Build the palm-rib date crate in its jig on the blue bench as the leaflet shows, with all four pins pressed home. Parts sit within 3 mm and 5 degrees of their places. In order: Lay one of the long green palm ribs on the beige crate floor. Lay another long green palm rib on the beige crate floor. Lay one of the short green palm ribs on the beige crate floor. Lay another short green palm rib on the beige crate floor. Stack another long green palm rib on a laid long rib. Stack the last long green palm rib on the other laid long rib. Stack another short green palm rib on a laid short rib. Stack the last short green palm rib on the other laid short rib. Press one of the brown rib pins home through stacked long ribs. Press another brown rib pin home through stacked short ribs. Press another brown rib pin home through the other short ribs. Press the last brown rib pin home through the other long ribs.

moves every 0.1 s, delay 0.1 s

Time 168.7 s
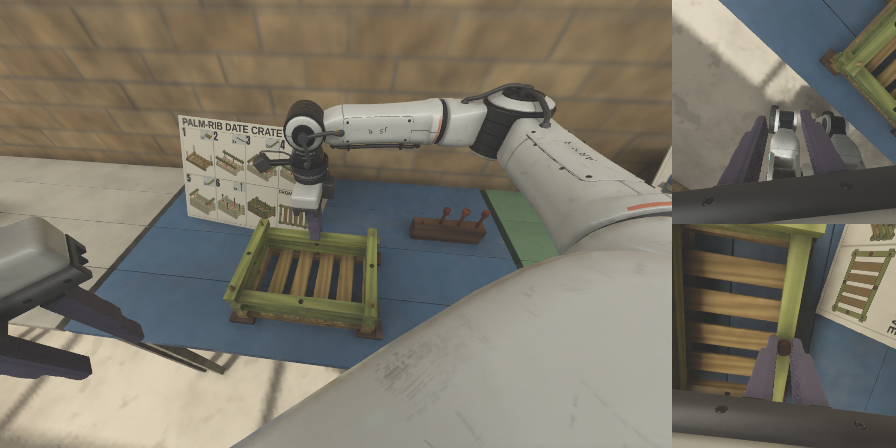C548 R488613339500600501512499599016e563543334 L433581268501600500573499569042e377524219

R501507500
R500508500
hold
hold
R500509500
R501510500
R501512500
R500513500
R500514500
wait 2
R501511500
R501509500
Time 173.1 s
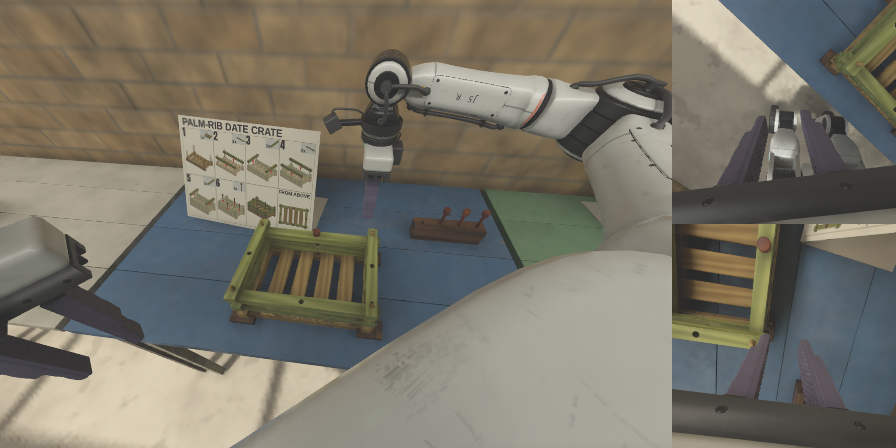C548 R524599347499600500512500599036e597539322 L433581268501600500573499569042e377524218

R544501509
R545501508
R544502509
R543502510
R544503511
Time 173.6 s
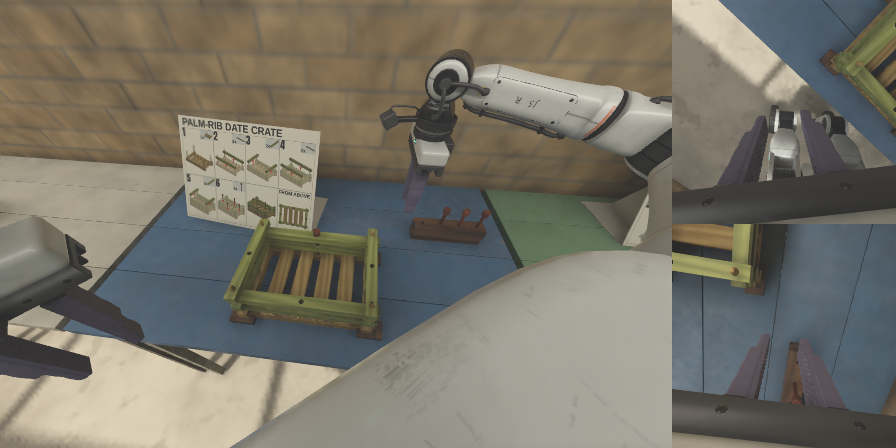C548 R549600352499600500512500599036e612540310 L433581268501600500573499569042e377524218

R544504511
R542508511
R539512509
R530515506
R519514504
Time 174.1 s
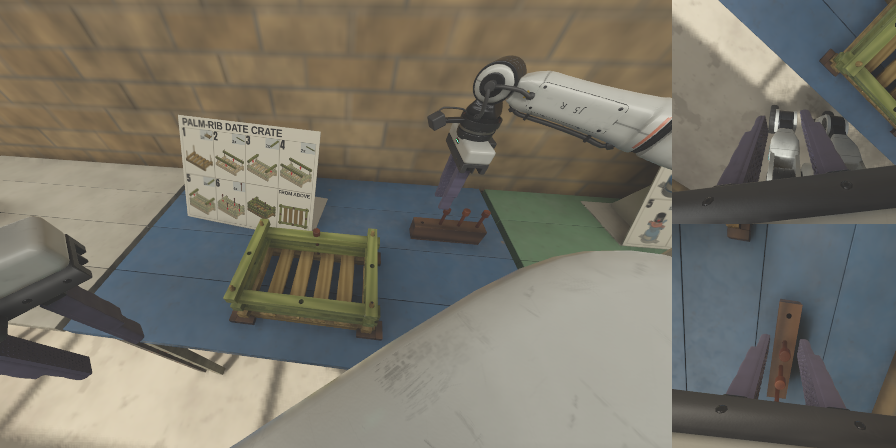C548 R570603357500600499512501599036e619541301 L433581268501600500573499569042e377524218

R509508503
hold
hold
hold
hold
R500503499
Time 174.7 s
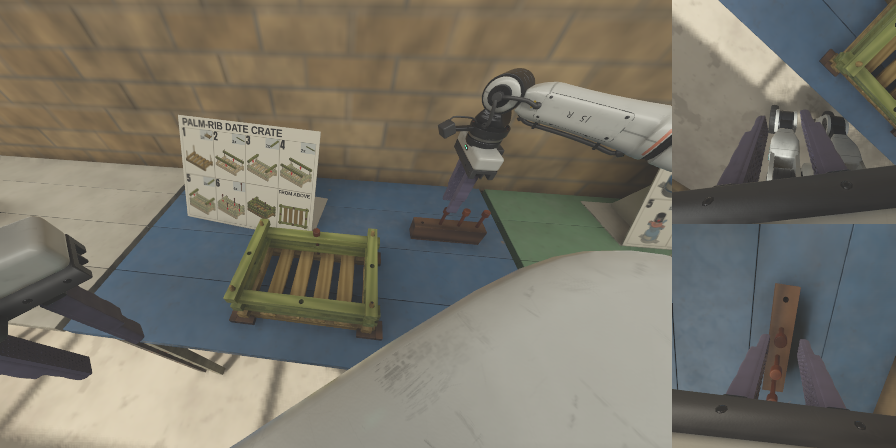C548 R575607359500600500512500599036e621541299 L433581268501600500573499569042e377524219

R500507498
R500510497500499500500
R500512497
R500511497
R500508498
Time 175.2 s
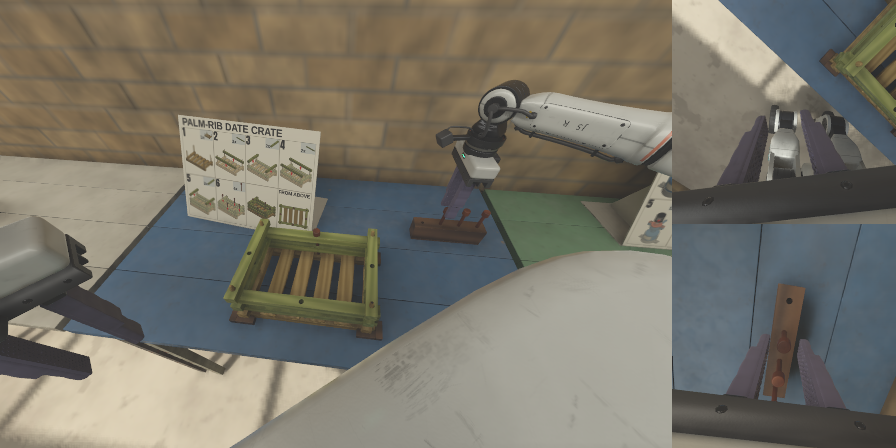C548 R575612357500600500511500599036e621541298 L433581268501600500573499569042e377524219

R500504499
hold
hold
R500500500500500500464
hold
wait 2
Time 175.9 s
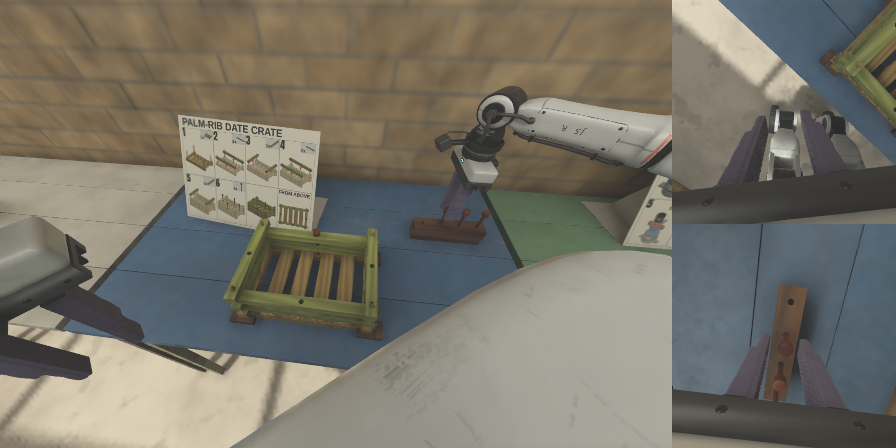C548 R575613357500600500511500599024e621541298 L433581268501600500573499569042e377524219

hold
hold
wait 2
R500491500
R500481499500501500500
R500470500
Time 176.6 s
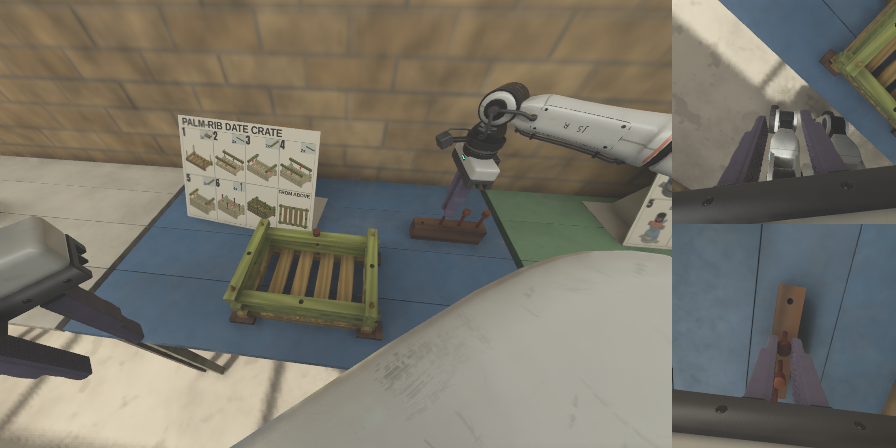C548 R575611357500600500511500599016e621541298 L433581268501600500573500569042e377524218

R500462500
R495459499
R488460497
R480466494
R472472492
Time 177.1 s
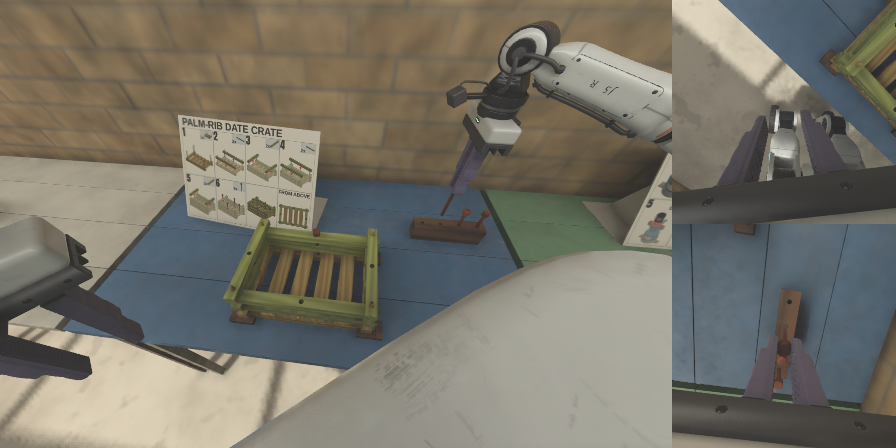C548 R570588356500600500512500599016e619540302 L433581268501600500573500569042e377524219

R466477490e485493517
R463480489e484490517
R461488488500500500500
R459495488
R459499488
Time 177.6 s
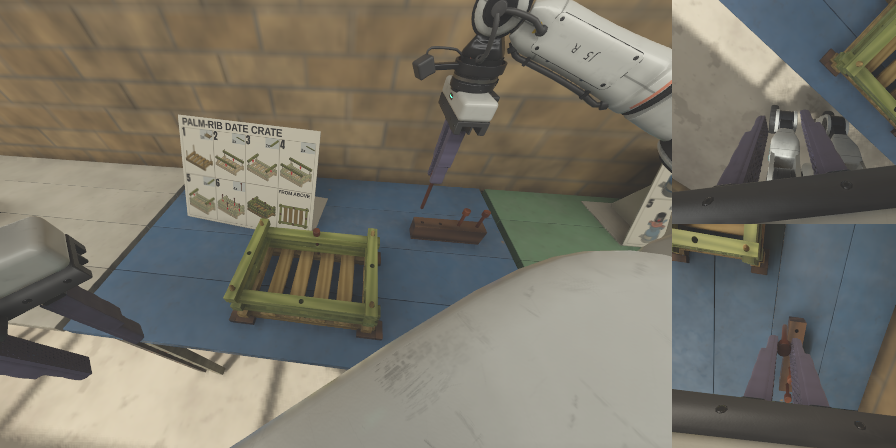C548 R549579350501600501512499599016e610536312 L433581268501600500573500569042e377524219

R460499489
R459500489
R458500488
R459499488
R461499487
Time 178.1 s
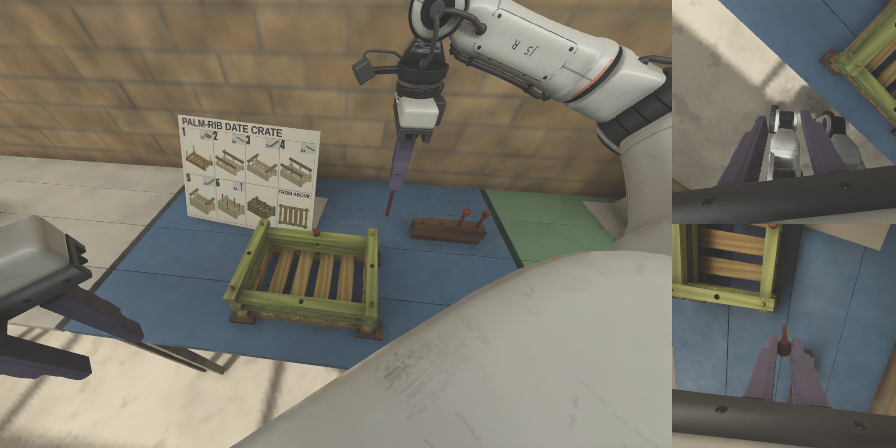C548 R527579343501600500512499599016e595533323 L433581268501600500573500569042e377524219

R461499487e471492514
R460499487
R458498488
R458499488
R459499488
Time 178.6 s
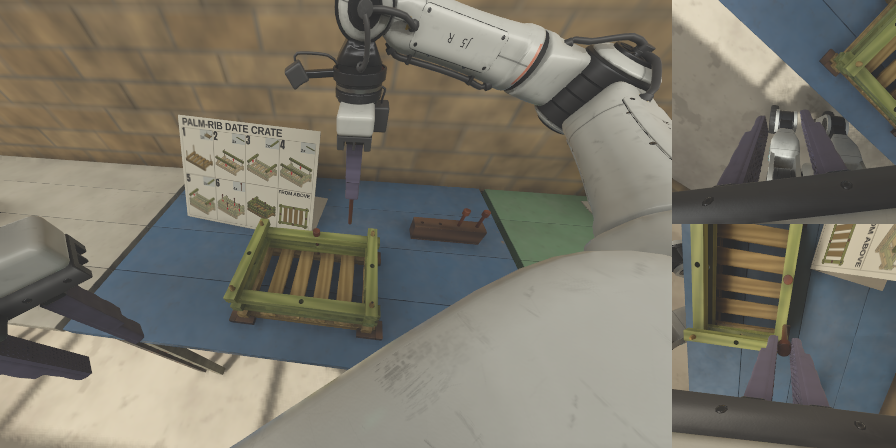C548 R504578336501600500512500599016e576530330 L433581268501600500573500569042e377524219

R459499487
R458500487
R458500488
R458501489
R459501490
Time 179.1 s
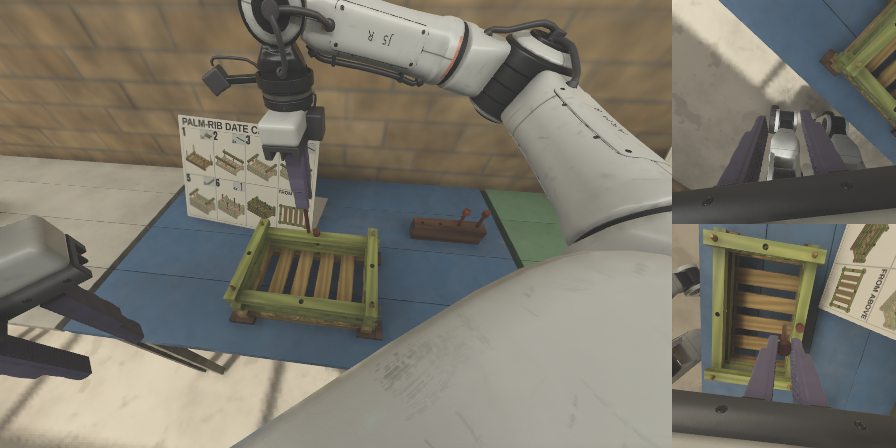C548 R481578329501600500512500599016e554528333 L433581268501600500573500569042e377524219

R459500489
R459500488e462494493
R459502488e463495491
R461505490e464499490
R469506492e472502491
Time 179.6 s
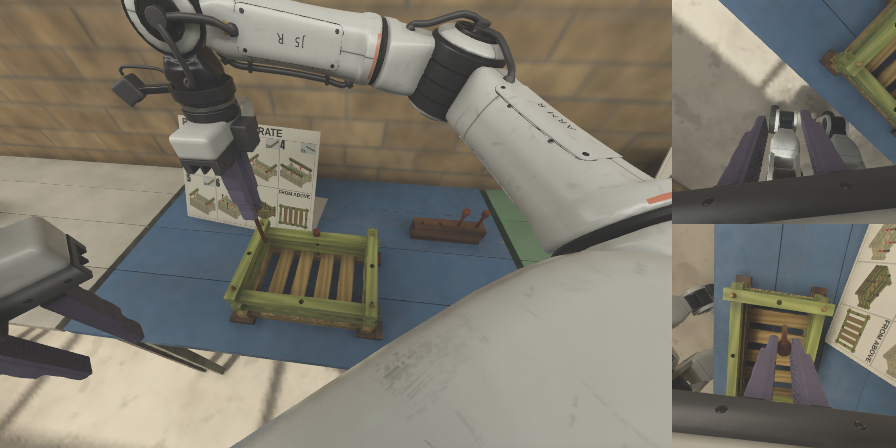C548 R458580323501600500512500599016e532526328 L433581268501600500573500569042e377524219

R478506494e481501493
R489503497
R497501499
hold
hold
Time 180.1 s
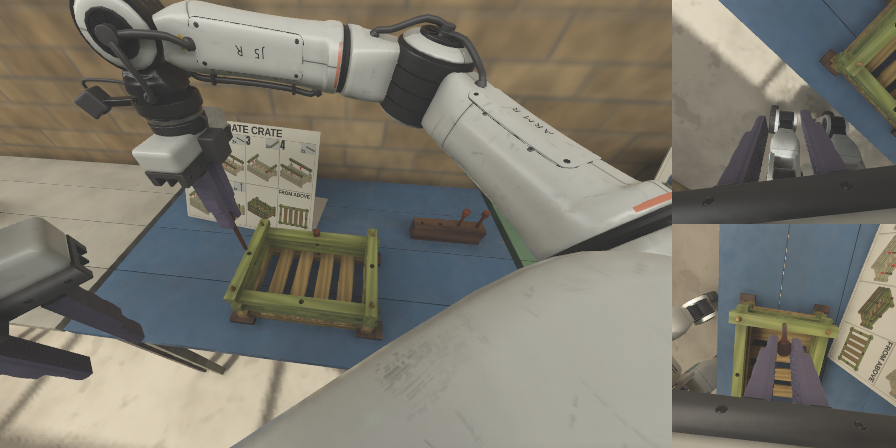C548 R452581321500600500512500599016e526526326 L433582268501600500573499569042e377524219

hold
R501501500
R502502500
R501504500
R501506500
R500506500
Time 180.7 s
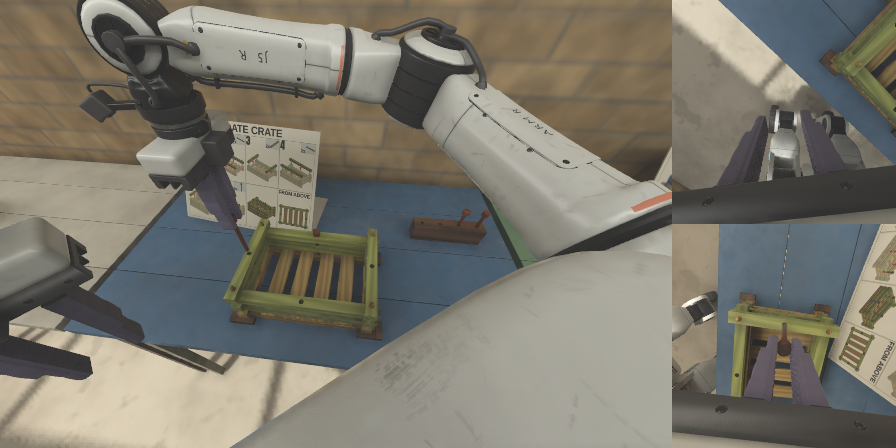C548 R453583321500600500512500599016e527527327 L433582268501600500573499569042e377524219

R500506500
R500506500
R500506500
R500505500
R500505500
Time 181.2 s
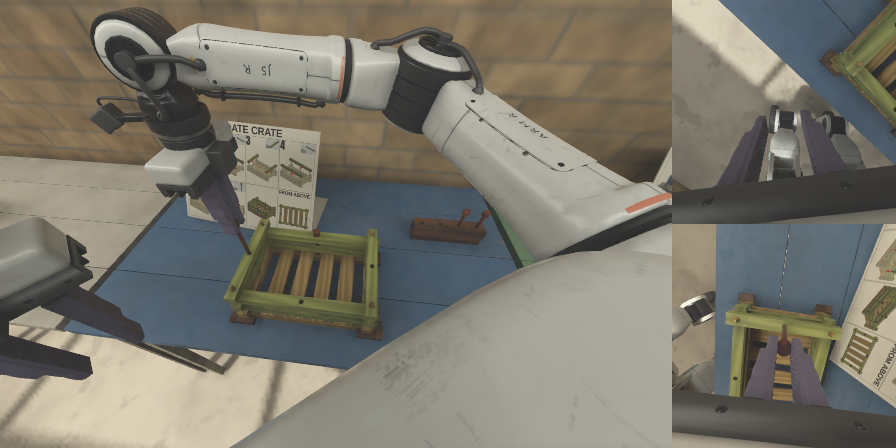C548 R453586321500600500512500599016e527528327 L433582268501600500573499569042e377524218

R500506500
R500506499
R500505499
R500505500
R500506500
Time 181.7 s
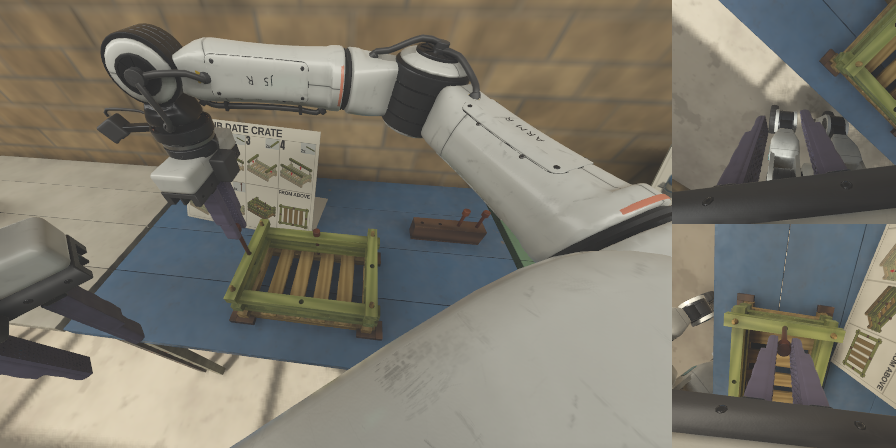C548 R453589321500600500512500599016e527530328 L433582268501600500573499569042e377524219

R500506500
R501506500
R501506500
R500506500
R500505500
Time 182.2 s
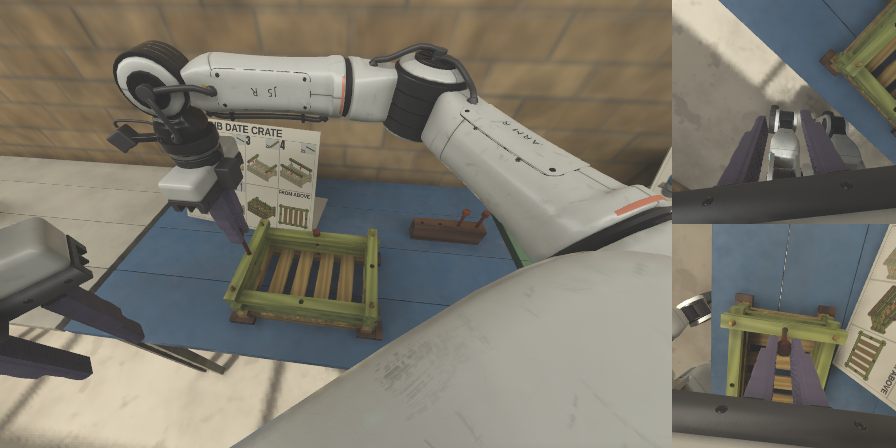C548 R453593321500600500512500599016e528532328 L433582268501600500573499569042e377524219

R500505500
R500505500
R500506500
R500506500
R500506500
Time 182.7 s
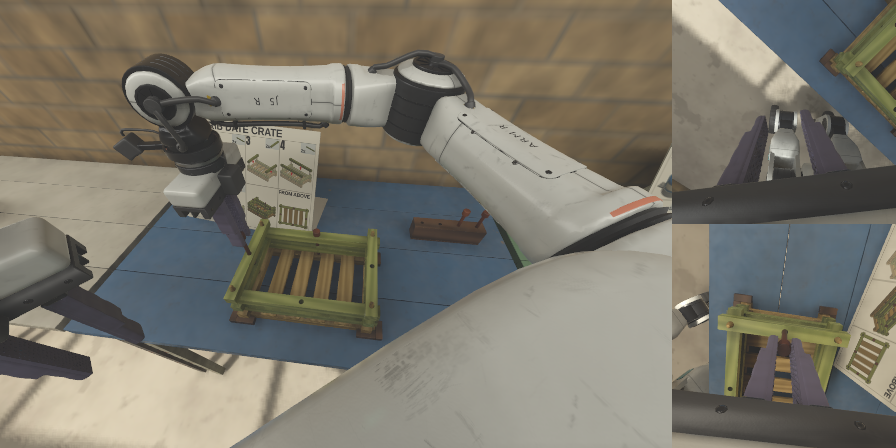C548 R453595321500600500512500599016e528533328 L433581268501600500573499569042e377524219

R500508500
R500508500
R500508500
R499509500
R500500501
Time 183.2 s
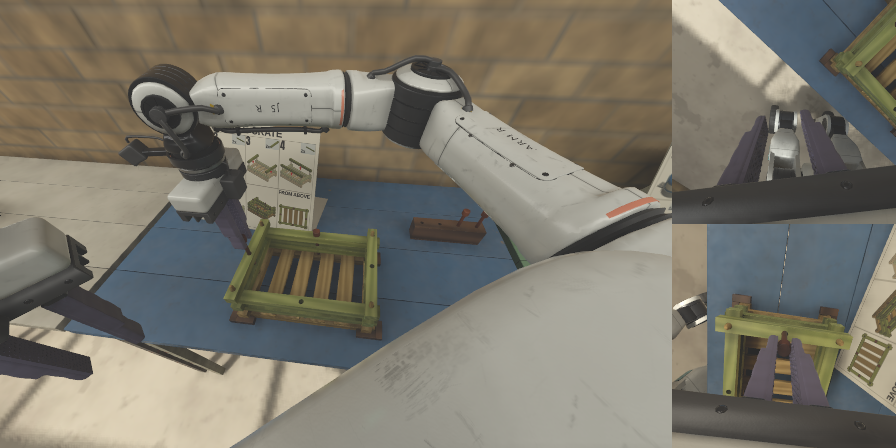C548 R453597321500600501512499599016e528534328 L433582268501600500573499569042e377524219

R500498500
hold
hold
hold
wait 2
R499500500
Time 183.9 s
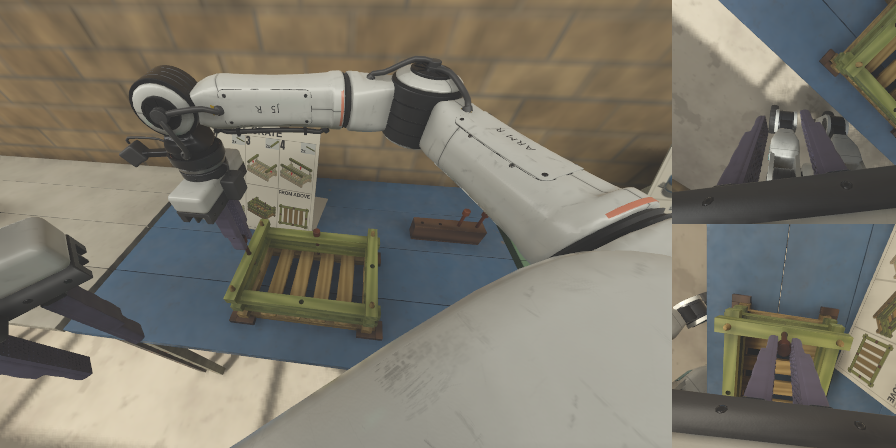C548 R453598321500600500512500599016e528534328 L433581268501600500573499569042e377524218

R500503500
R500504500
R500507500
R500509500
R500511500
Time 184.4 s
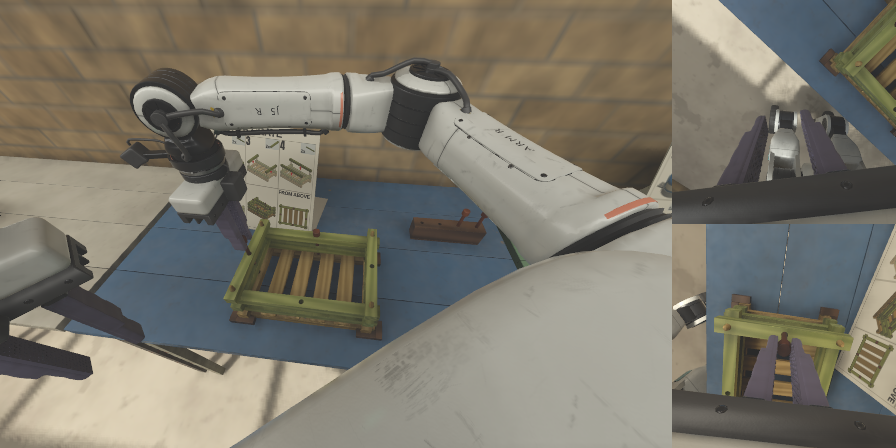C548 R453598321500600501512499599016e527535328 L433582268501600500573499569042e377524219

R500511500
R500510500
R500510500
R501511500
R501511500
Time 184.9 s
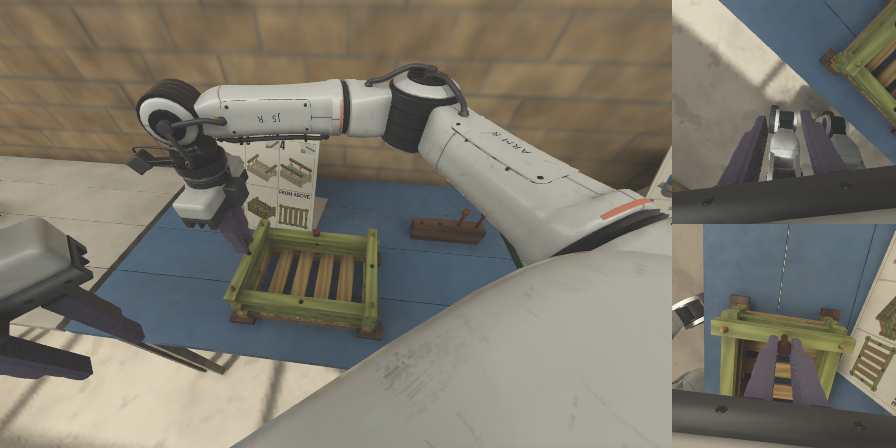C548 R453601321500600501512499599016e527536328 L433582268501600500573499569042e377524219

R500511500
R500511500
R500511500
R501511500
R501511500
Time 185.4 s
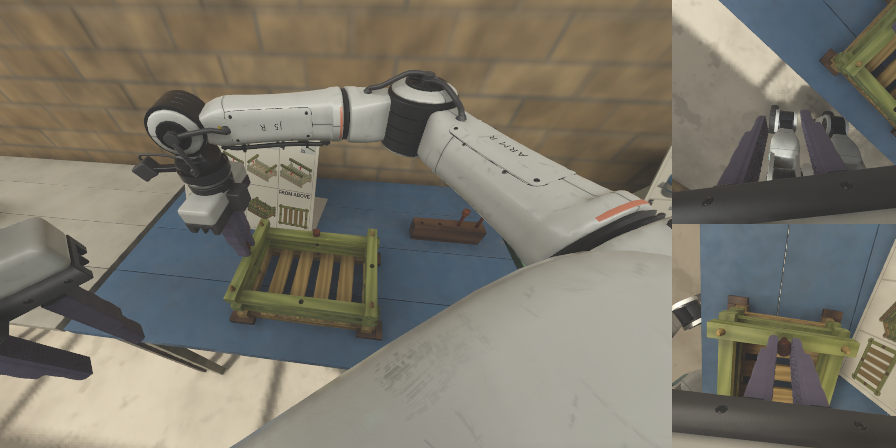C548 R453604322500600501512499599016e528538329 L433581268501600500573499569042e377524219

R500512500
R500512500
R501511500
R501511500
R501511500
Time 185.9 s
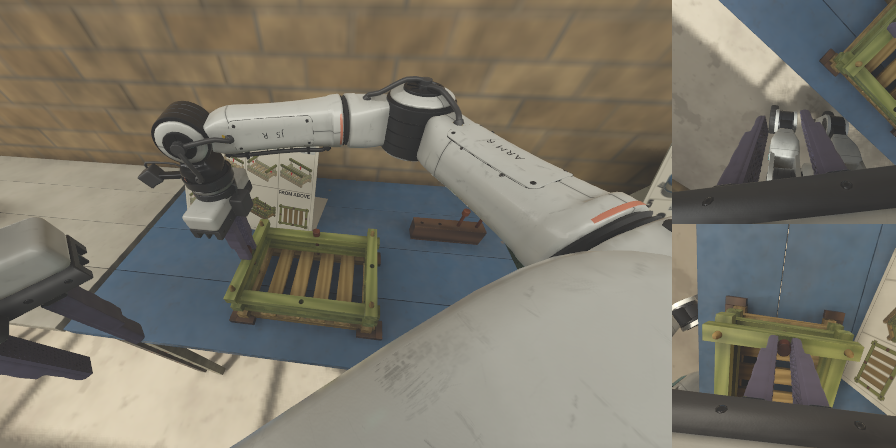C548 R453608322500600501512499599016e528540329 L433581268501600500573499569042e377524219

R501511500
R501511500
R501514500
R501515500
hold
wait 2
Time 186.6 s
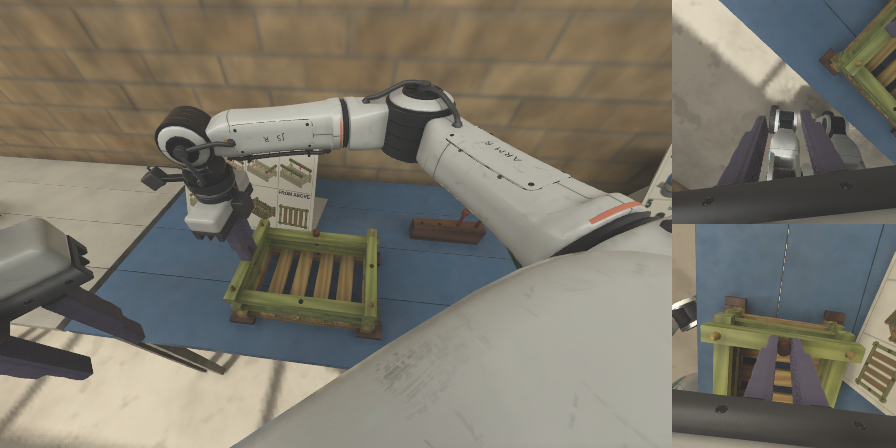C548 R452608322500600500512500599016e527540329 L433581268501600500573499569042e377524219

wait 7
R501516500
R501517500
R501518500
hold
hold
R501519500
hold
R501520500
R501521500
R501522500
R501523500
R501524500
hold
hold
R501521500
R501518499
R501515499
R501512500
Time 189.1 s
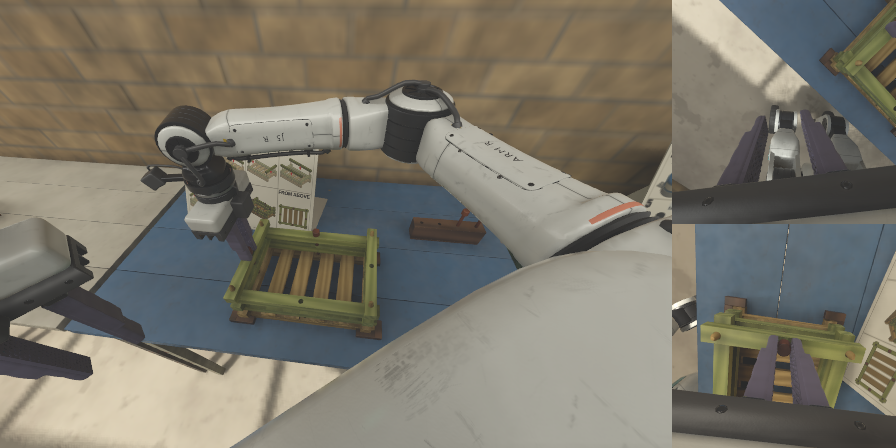C548 R452608322500600500512500599016e527540329 L433581268501600500573499569042e377524219

R501509500
R501506500
R500503500
R500500500
R500497500
R500495500
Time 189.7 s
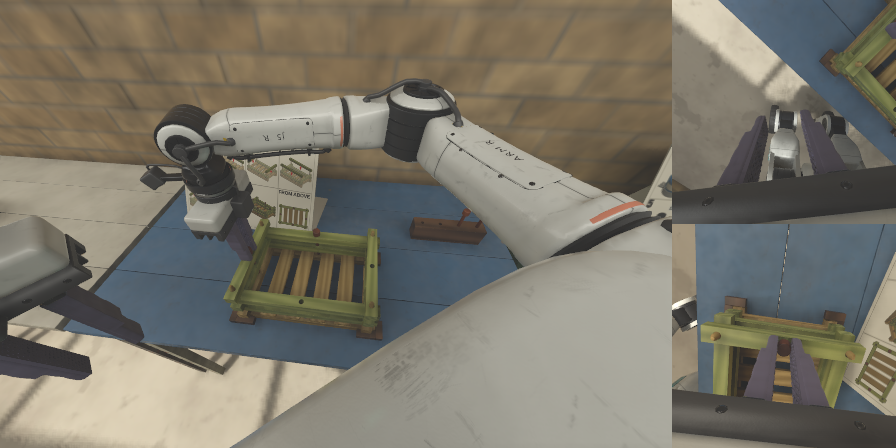C548 R453608321500600500512500599016e528540328 L433581268501600500573499569042e377524218

R500495500
hold
hold
hold
R500500500
R500501500
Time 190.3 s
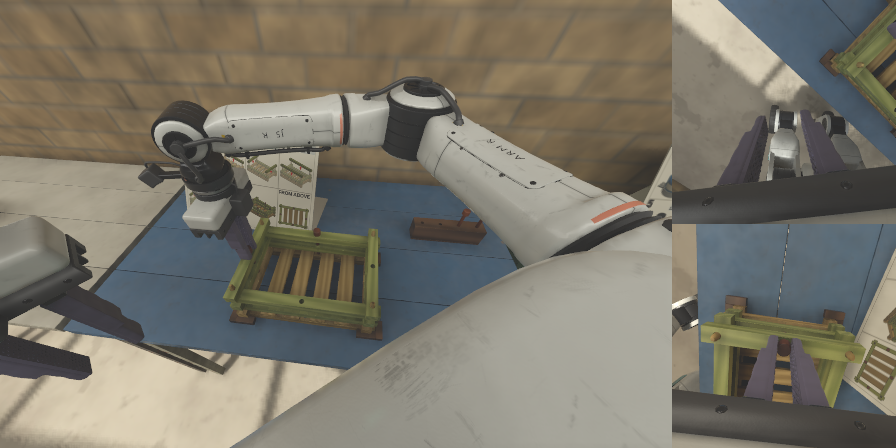C548 R453607321501600500512500599016e528539328 L433581268501600500573499569042e377524218

R500502500
R500502500
R501502500
R501502500
hold
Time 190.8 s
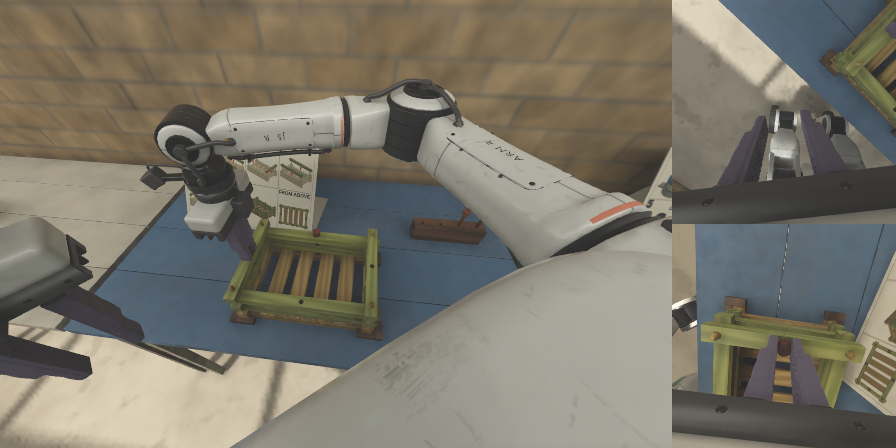C548 R453608322500600500512500599016e528540329 L433581268501600500573499569042e377524219

hold
R501501500500500499514
R501501500500500499508
hold
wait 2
R500498500
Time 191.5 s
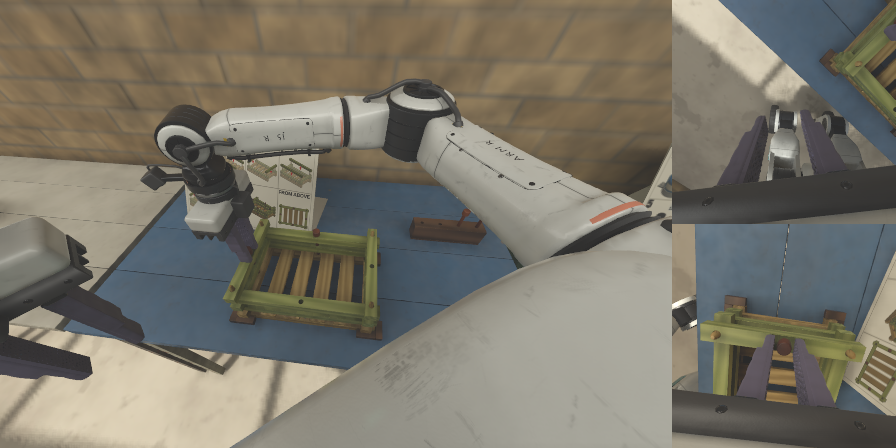C548 R453608322500600500512500599024e528540329 L433581268501600500573499569042e377524219

hold
R499498499
R500499499500500500476
R500500500
hold
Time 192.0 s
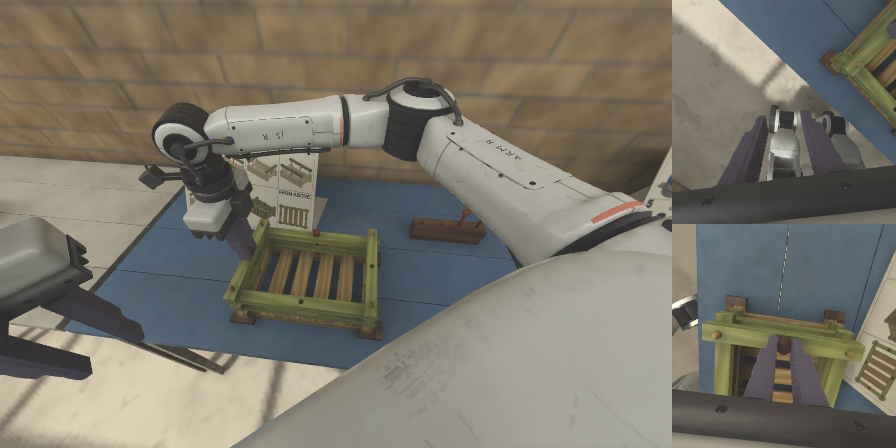C548 R453607321501600500512500599017e528539328 L433581268501600500573499569042e377524219

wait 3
R500501500
R500502500
R500504500
R500505500
R500506500
R500507500
R500507500
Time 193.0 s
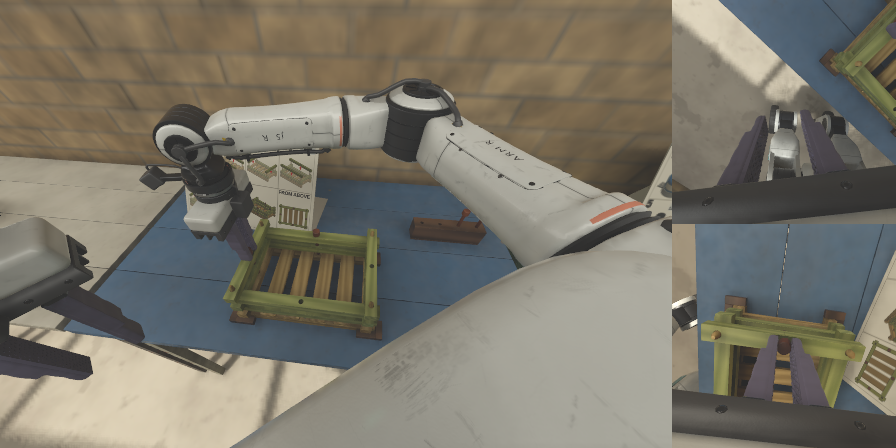C548 R453608322501600500512499599016e527540329 L433582268501600500573499569042e377524219

R500507500
R500509500
R500510500
R500512500
R500513500
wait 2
R500511500
R500508500
R500506500
R500503500
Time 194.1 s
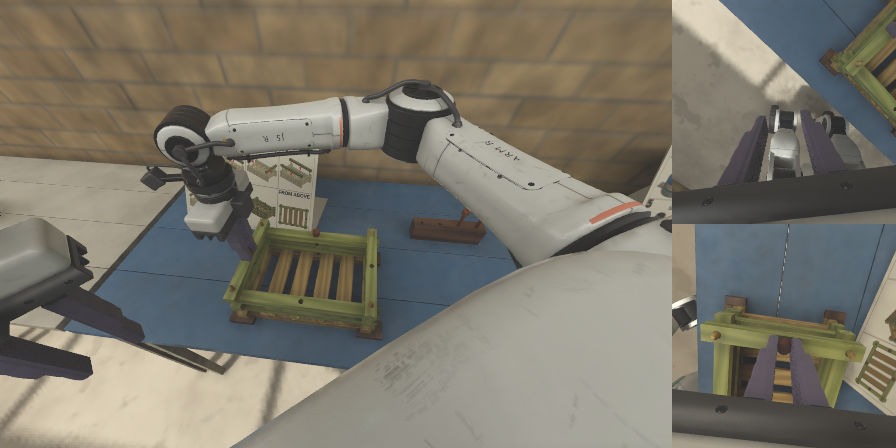C548 R453608322500600500512500599016e527540329 L433581268501600500573499569042e377524219

R500501500
R499498500
hold
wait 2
R499497500
R499496500
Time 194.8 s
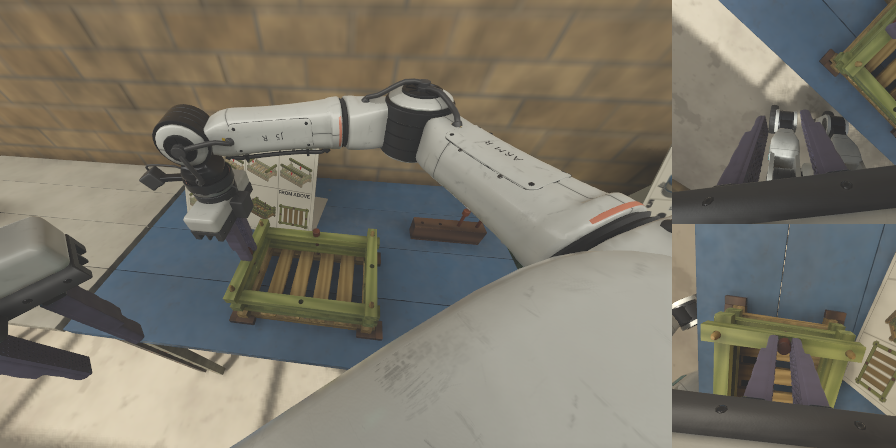C548 R453608321501600500512500599016e527540328 L433581268501600500573499569042e377524218

hold
hold
hold
R499497500
R499496500
hold
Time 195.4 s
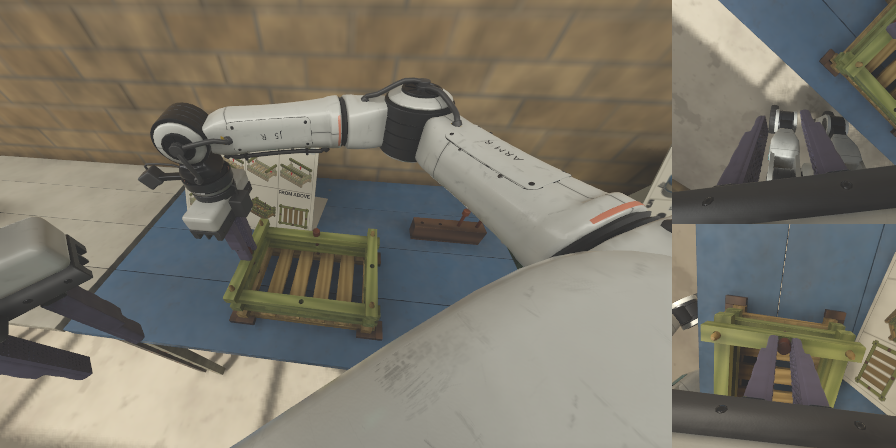C548 R453607321501600500512500599016e527539328 L433581268501600500573500569042e377524218

hold
hold
R499499500
R499500500
R499501500
R499502500
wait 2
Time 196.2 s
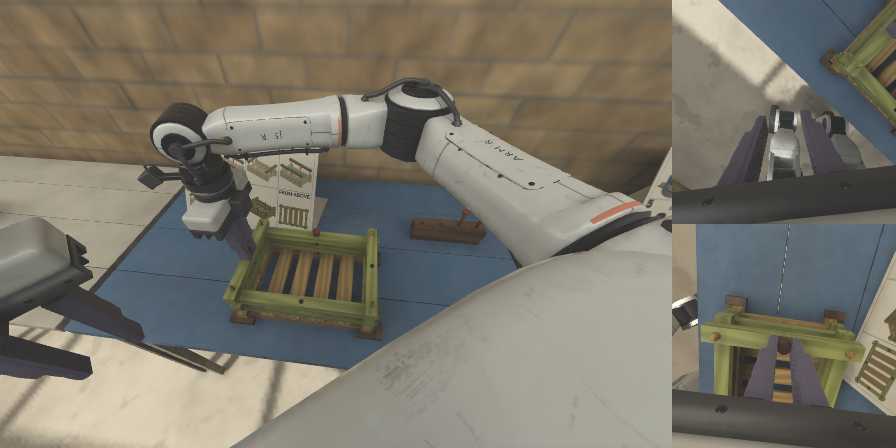C548 R453608321501600500512500599016e527540328 L433582268501600500573499569042e377524218

hold
R500499500500500501520
hold
hold
hold
hold
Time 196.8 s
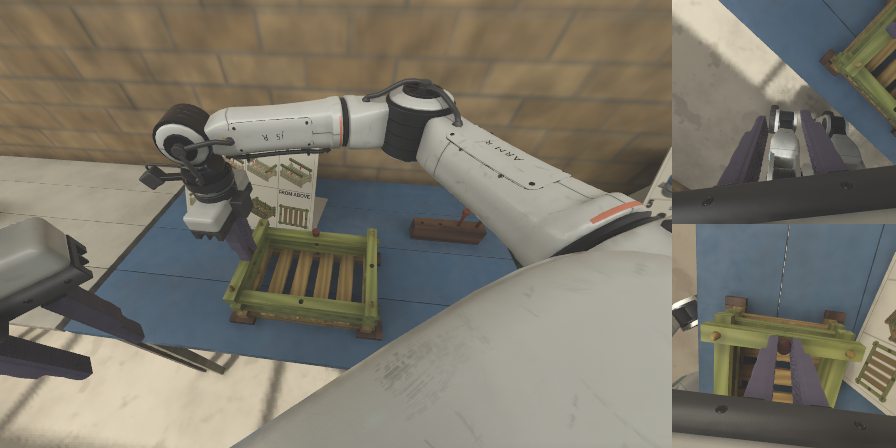C548 R453608321500600500512500599031e528540328 L433581268501600500573499569042e377524218

hold
hold
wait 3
R501502500
hold
R500501500
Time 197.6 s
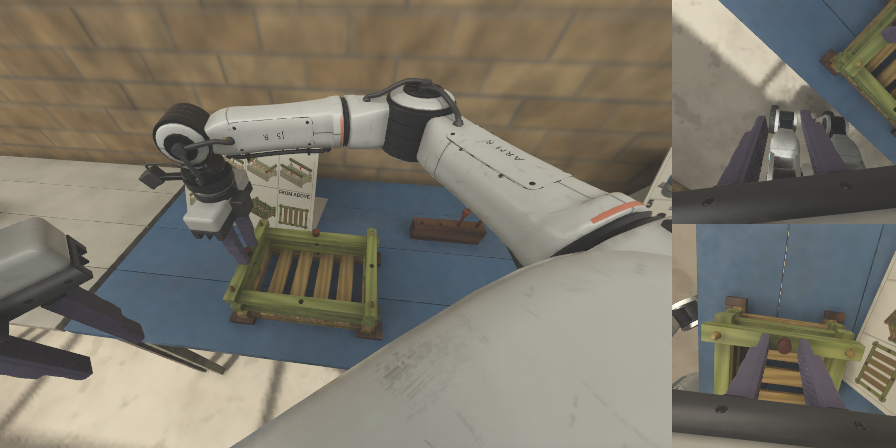C548 R453608321500600500512500599036e528540329 L433582268501600500573499569042e377524219

hold
hold
R500490500
R502480501
R513476504
R526479506
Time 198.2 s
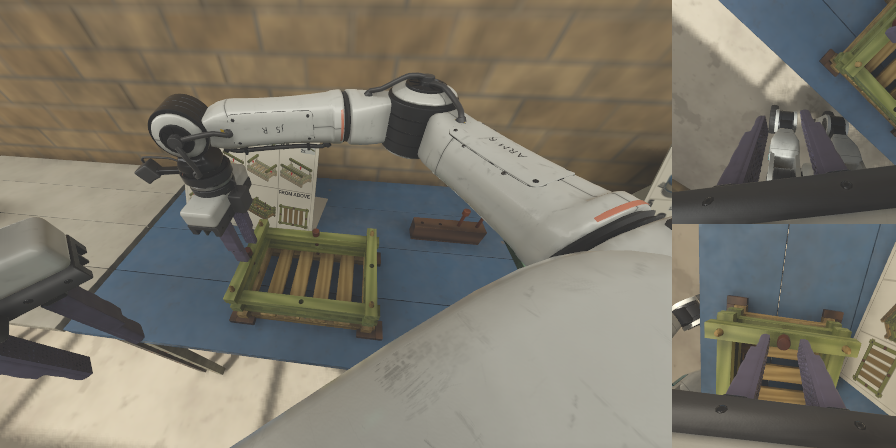C548 R454602322500600500512500599036e530537329 L433582268501600500573499569042e377524219

R536486509
R542495511
R544499512
R543499511
R543499511
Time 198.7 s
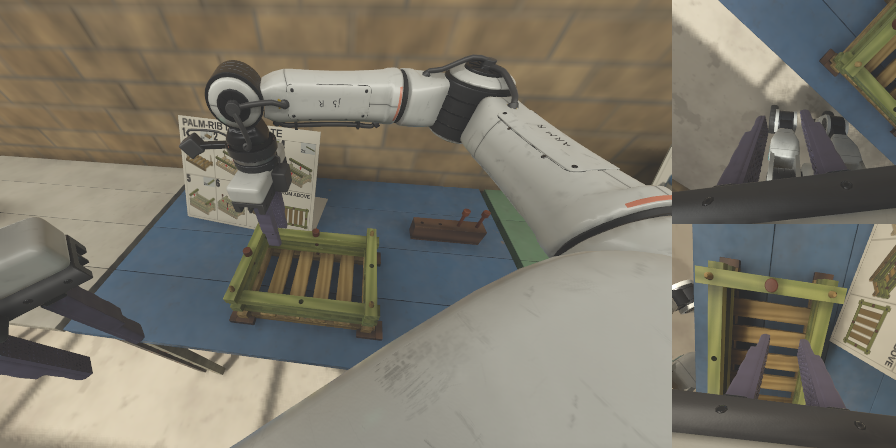C548 R475597327499600501512499599036e553535334 L433582268501600500573499569042e377524218

R543500512
R543500511
R543500510
R543501510
R542502510e538499489
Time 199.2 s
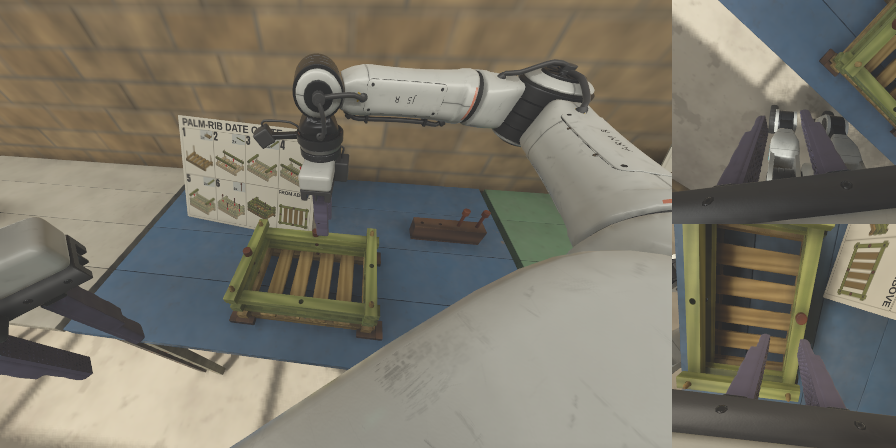C548 R499597333499600500512500599036e577537331 L433582268501600500573499569042e377524218

R543501510
R544501510
R544501511
R543501512
R544501512
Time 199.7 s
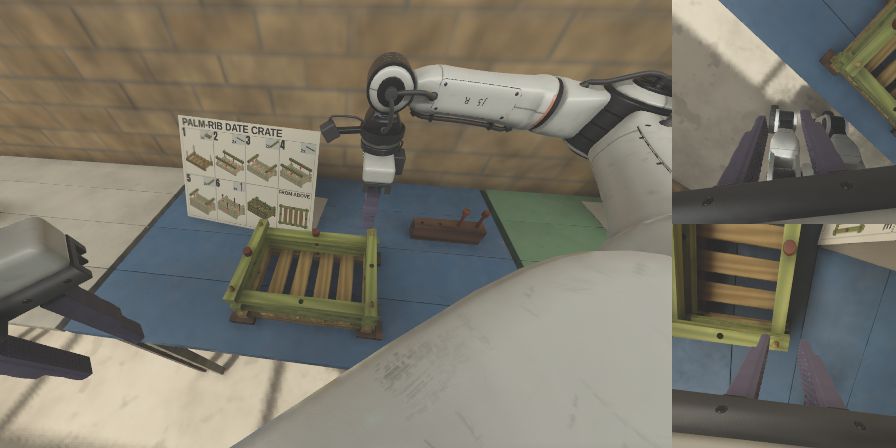C548 R521598338499600500512500599036e595538323 L433581268501600500573499569042e377524218

R544501512
R543500512
R542500512
R543500511
R544501511
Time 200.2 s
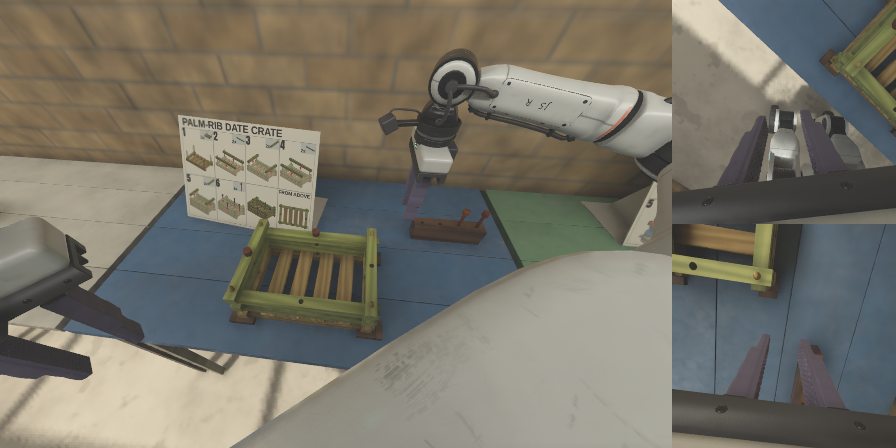C548 R545598345500600500512500599036e611539311 L433581268501600500573499569042e377524218

R544502511
R544503510
R544503510
R543503511
R541508512
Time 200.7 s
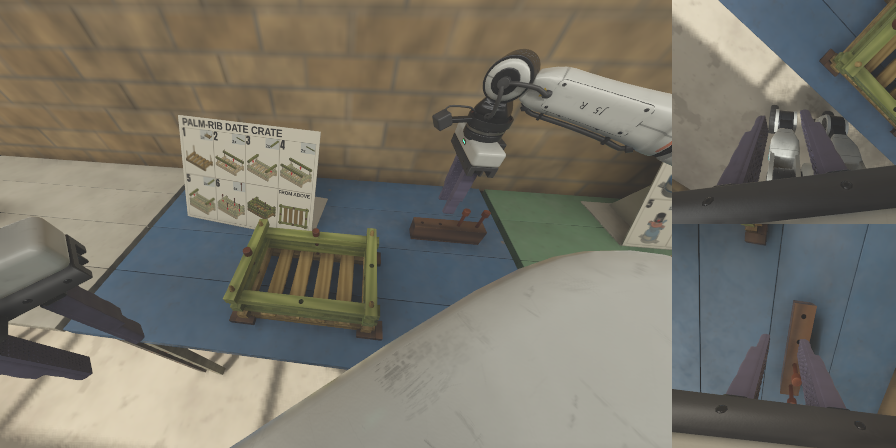C548 R572599351500600500512500599036e623540295 L433581268501600500573499569042e377524218

R537514512
R529515509
R519514506
R509508503
hold
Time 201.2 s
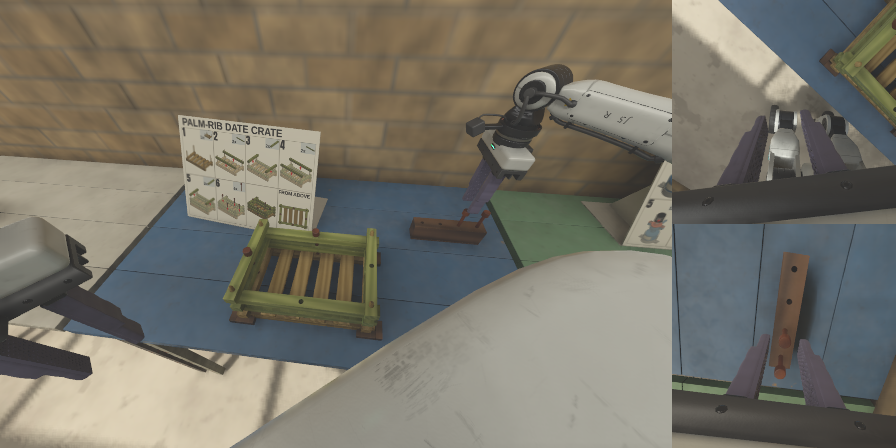C548 R587606356500600500512500599036e625540291 L433581268501600500573499569042e377524218

R500500500
hold
R500501500
R500504499
R500507499
R499511499
